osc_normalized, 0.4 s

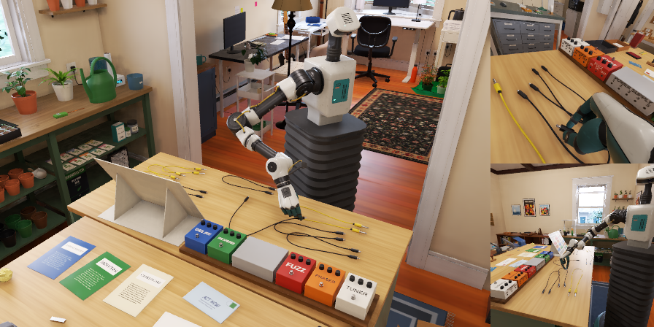R 392 -399 54, 14 35 -93, 92 -39 -1, 0, tips 16 37 124, 16 58 126, 7 45 62, -10 43 56, -22 42 50. Base. Camera 1550 -1187 1051, -79 37 -48, 43 90 0

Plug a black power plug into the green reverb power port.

[0.006, 0.003, -0.002, 0.000, 0.000, 0.000, 1.00, 0.000, 0.000, 0.000, 0.000, 0.000, 0.000, 0.000, 0.000, 0.000, 0.000, 0.000, 0.000, 0.000, 0.000, 0.000, 0.000, 0.000, 0.000]
